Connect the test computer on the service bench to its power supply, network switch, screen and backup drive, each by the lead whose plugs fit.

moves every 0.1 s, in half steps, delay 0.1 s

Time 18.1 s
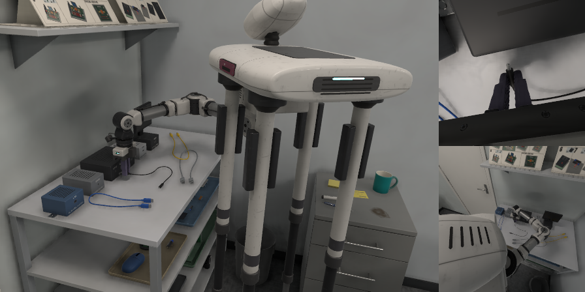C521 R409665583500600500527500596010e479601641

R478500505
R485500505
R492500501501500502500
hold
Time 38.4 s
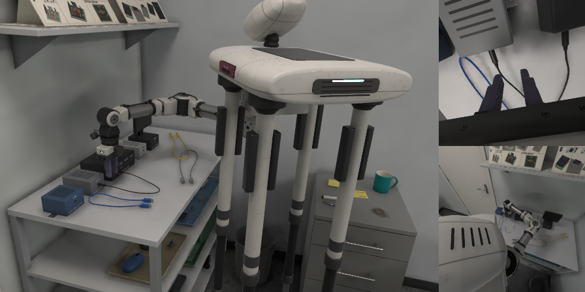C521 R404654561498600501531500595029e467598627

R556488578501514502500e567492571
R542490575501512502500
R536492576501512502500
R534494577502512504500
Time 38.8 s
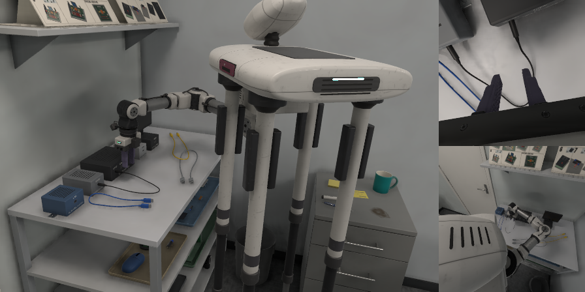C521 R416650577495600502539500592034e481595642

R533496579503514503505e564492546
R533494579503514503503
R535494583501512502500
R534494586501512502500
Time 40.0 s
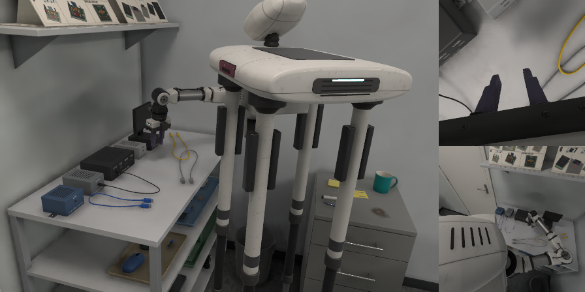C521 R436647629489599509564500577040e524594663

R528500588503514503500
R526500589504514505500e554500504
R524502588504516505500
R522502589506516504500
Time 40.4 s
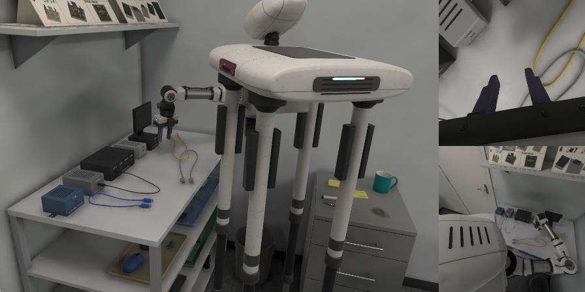C521 R442647647488598512572500570042e536595664

R514504590503516503500e530500500
R507504593504518505504
R503504595506518504500
R498506595506518504500e504502500
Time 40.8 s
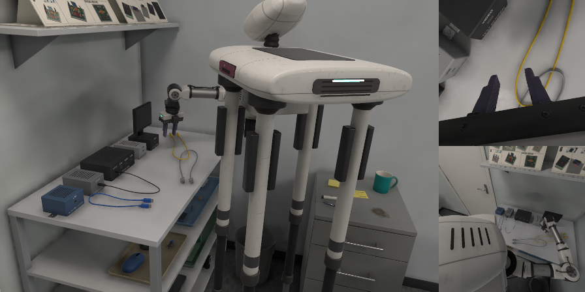C521 R445648666487598516580501560042e543596664

R497508596506518504500
R497508596506518504505
R496512594505516502500e483506501
R491512594505516502497
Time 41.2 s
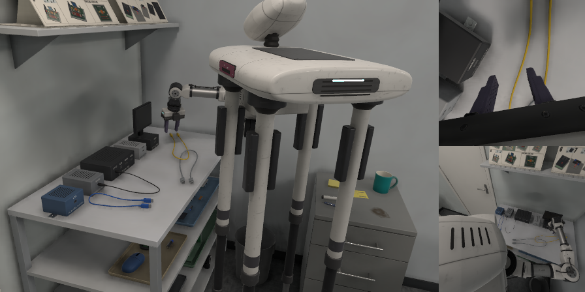C521 R445650685487597522587501550047e543597665

R492512591505514502500
R493512588505512502500e478506499
R491516587505510502507
R487518584505510502500
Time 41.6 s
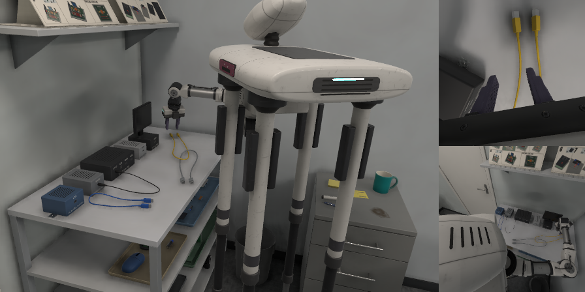C521 R444652704488596526591500541044e538599665

R485524575503508501500
R486520561503508501500
R488514547
R491510535
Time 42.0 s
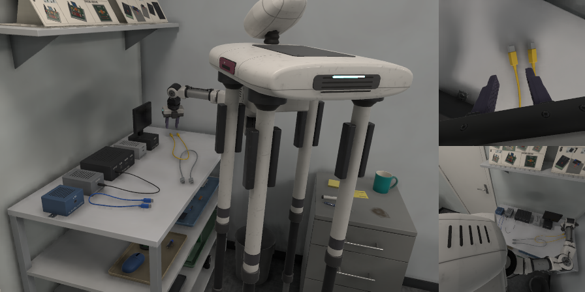C521 R441656720489595528594500535044e529601664

R495506518
hold
hold
R500500500500502500500
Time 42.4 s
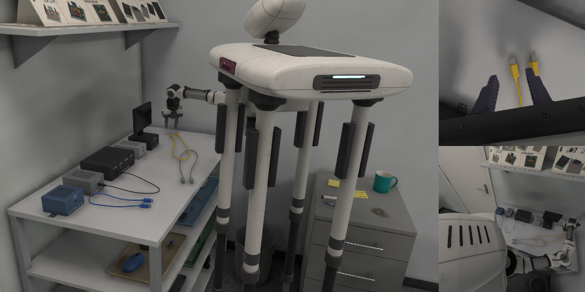C521 R440658725489595529594500534044e525602663

hold
hold
R503500501494500507497
R507500501486500513492
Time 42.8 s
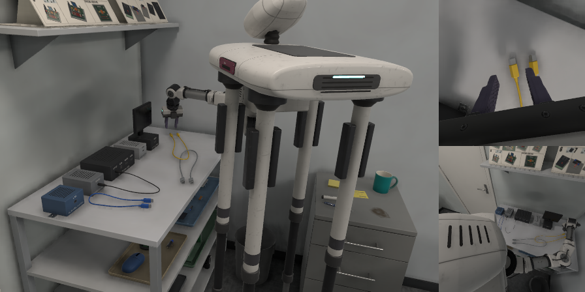C521 R440658725489595529594500533044e525602663

R511502504480500518500
R508504503477500521487
R509508505476500524500
R506510504476498524496
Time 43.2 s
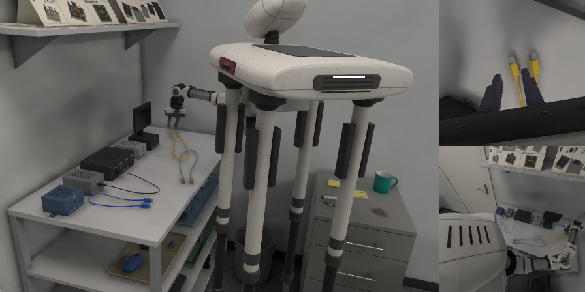C521 R442658725478596517593515532031e528606664

R505514502477498521500
R502514499480498520500
R499518498485498515500
R500520500490498511497
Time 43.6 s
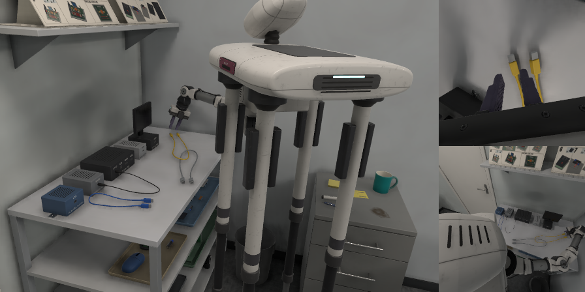C521 R442661726463593501589535529027e530611663

R500522500492498508500
R500522500495498504500
R495524498
R490526498
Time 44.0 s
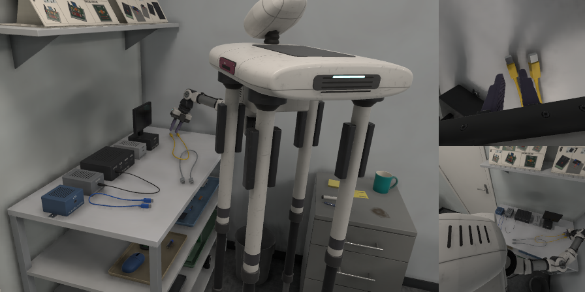C521 R443665726458590495586542528024e529615663

R488524499500500500500
R491520500
hold
R498504501
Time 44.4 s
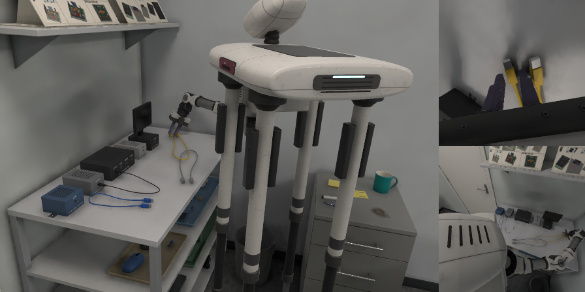C521 R441670725457590494586542528024e527617662

hold
hold
R498504501501498497495
R497504499503494492500
R496506500502492490500
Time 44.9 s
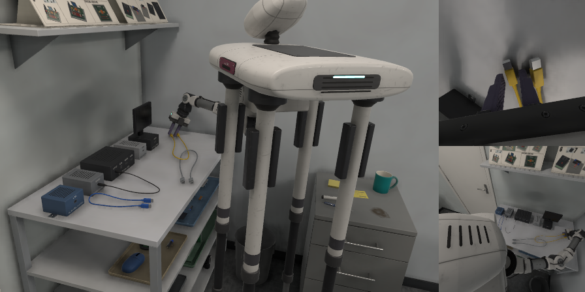C521 R440670725458591494586542528023e526617662

R496506500503494492505
hold
hold
R498502501500500500500
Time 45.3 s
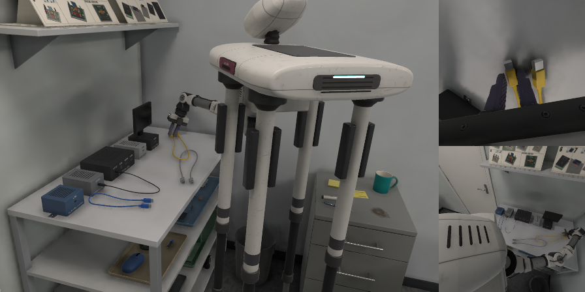C521 R440670725464593494587536533019e522615661

hold
hold
hold
R497502499500500500481
hold
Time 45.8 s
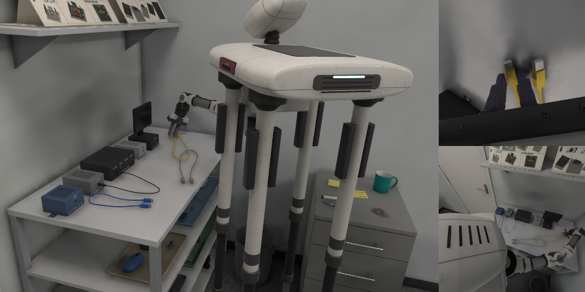C521 R440670725464593494587536533019e522615661

hold
R500502500
hold
hold
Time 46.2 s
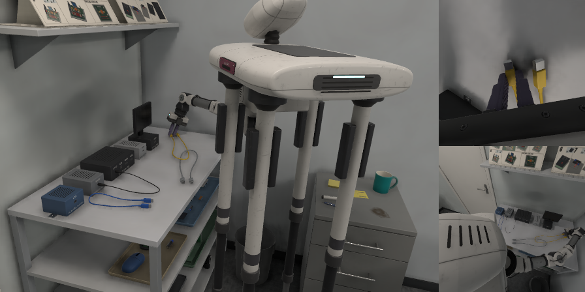C521 R440671725464593494587536533013e522615661

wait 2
R504488498502498495500e502484504
R508472494502494490500
R513458490505490487500
R516456482507486486500
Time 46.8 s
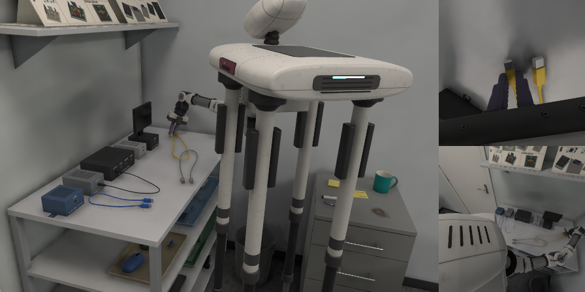C521 R440668725467594495588533535013e522612662

R523460472506482484500
R527466462506478484500
R529472448506474484500
R526476436507472486500e549484507
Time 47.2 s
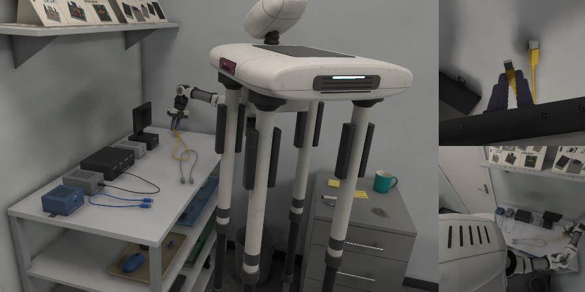C521 R445660719478597496586521546013e527608663

R522480431505472487500
R517484429506472489500
R508490431504474489500e525490502
R503490433501476493500
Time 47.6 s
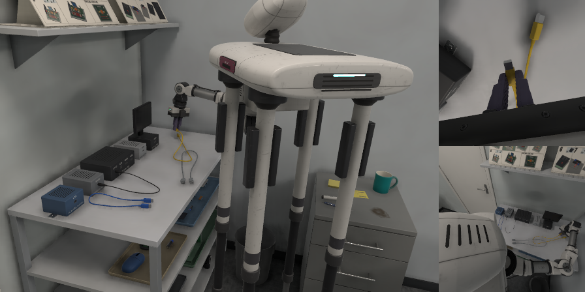C521 R449656706487599498576511564013e537605664

R499490433500476496500
R499492433502478495500
R496494432502478495500e503492501
R493496431502478495500
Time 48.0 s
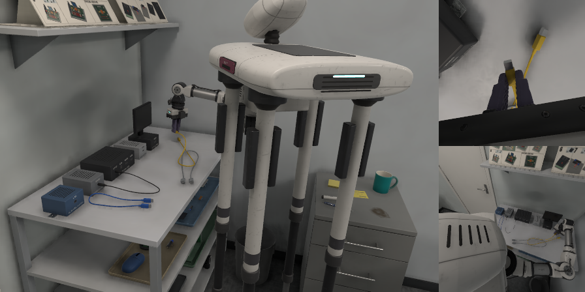C521 R450654692492600499565506576013e540604665

R492496429500480496500
R492498429500480496500
R491496430500480496500e489494500
R488496429502480495500
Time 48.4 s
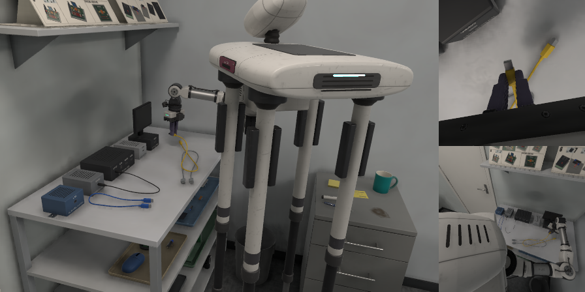C521 R448653677496600499553503585013e540604665

R488496429500480496500
R488498429501480497500
R488498429501482497500e482496499
R487498427501482497500
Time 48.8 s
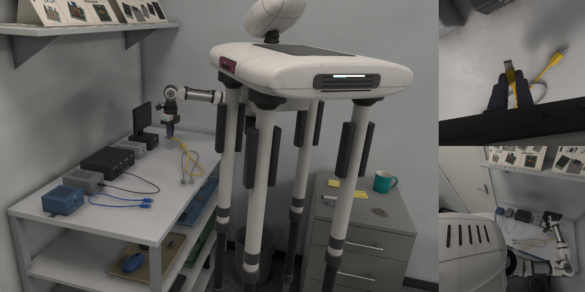C521 R446652662498600500540501591013e537603665

R488498429499482498500
R491500430499482498500e478498499
R489498431500482500500
R487496431500480500500
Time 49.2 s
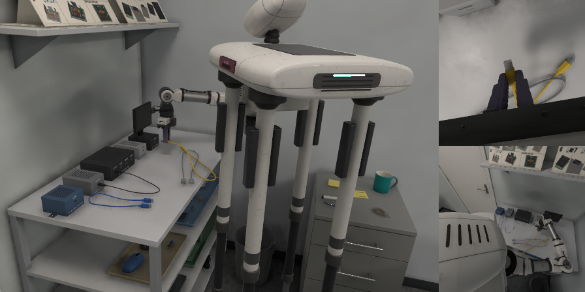C521 R444652648500600500528500596013e532602664

R486494430498480501500
R486498430497482499500e467496495
R484500429500482500500
R482502429500482500500
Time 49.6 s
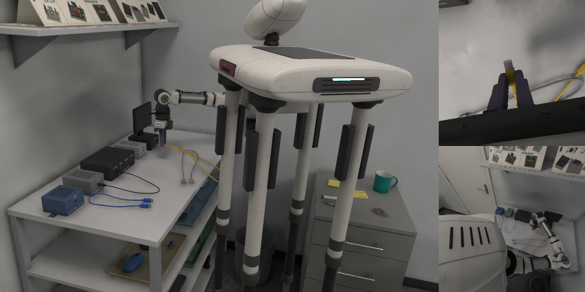C521 R441651633500600500515500599013e526602663

R484504429500482500500
R485498432500482500500
R487498431500482500500e455494487
R486498430498482501500
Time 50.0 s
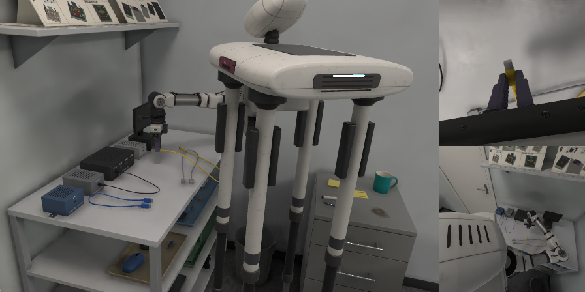C521 R438651619500600501502499600013e517602661

R486498430498484501500
R485498428500484500500
R485498428500484500500
R484498430500484500500e445492474
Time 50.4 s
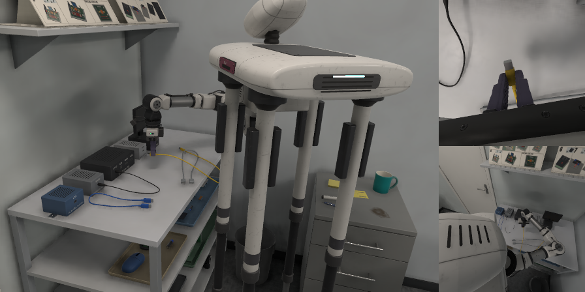C521 R435651604499600500490500599013e507601658

R485500432500486500500
R483500433500486500500
R485502432500486500500
R485502432498486501500
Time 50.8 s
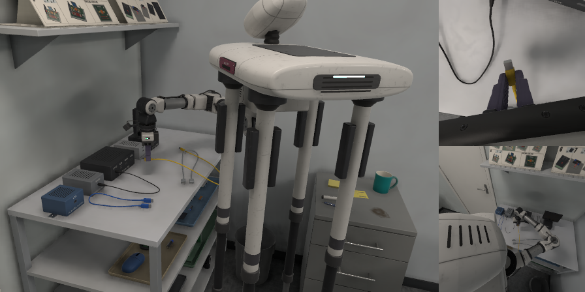C521 R431651590500600501479499598013e496601653

R485502432498488501500e450494466
R482500431500488500500
R482502431500488500500
R484502430500488500500
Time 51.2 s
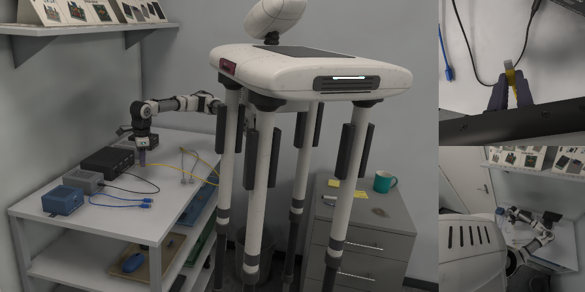C521 R428651575500600500470500595013e485600646

R485504432500488500500
R483502433500488500500
R481502432498490501500
R481500432498490501500e456494450
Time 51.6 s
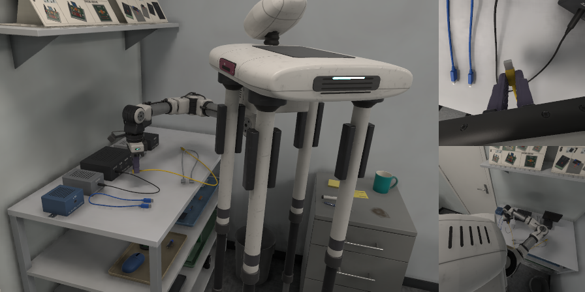C521 R425652561500600500462500592013e475601636

R482500431500490500500
R482502431500490500500
R485502437500492500500
R488502448501494502500
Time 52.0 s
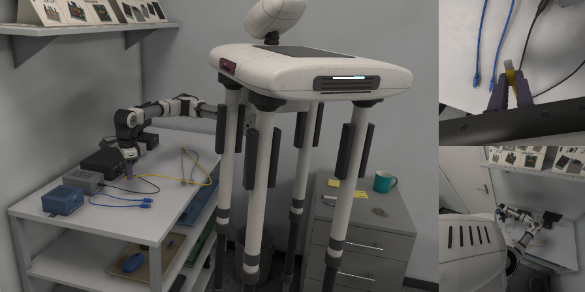C521 R421652547500600500455500589013e466600625

R492500462
R494502472498498501500
hold
R498500496
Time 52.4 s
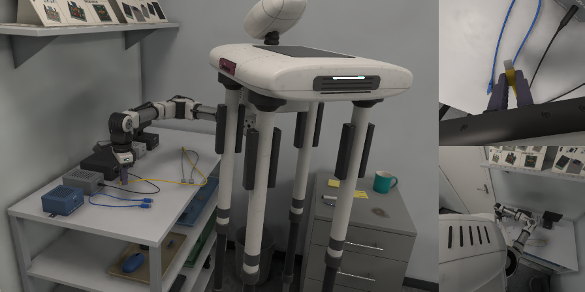C521 R419652538499600500453499588013e462600618

hold
hold
hold
R493502490502504499500
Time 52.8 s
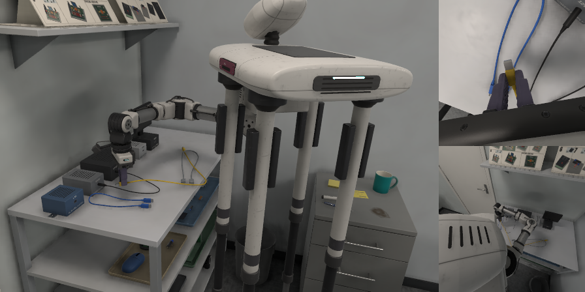C521 R419653538499600500452500588013e461601618

R488502479502510499500
R481504467500516500500e484494468
R476506465498520501500
R472506462500524500500
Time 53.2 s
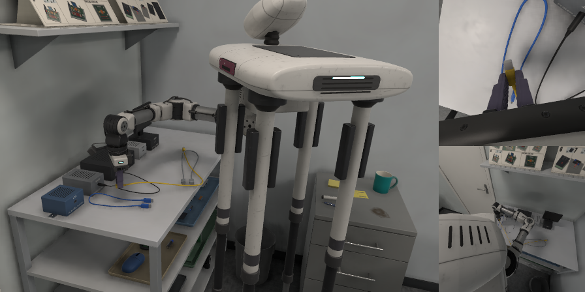C521 R416653533500600500460500592013e459600613

R470508463500526500500
R469510464501526502500
R468512468499528503500
R468512473500528500500
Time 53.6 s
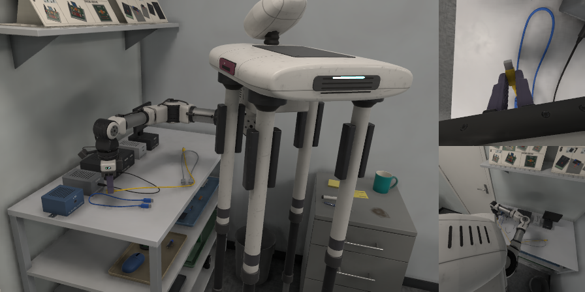C521 R410655525500600500477500597013e456601605

R468512477500528500500e489498465
R467512480500530500500
R466510482499530503500
R466512487498530501500
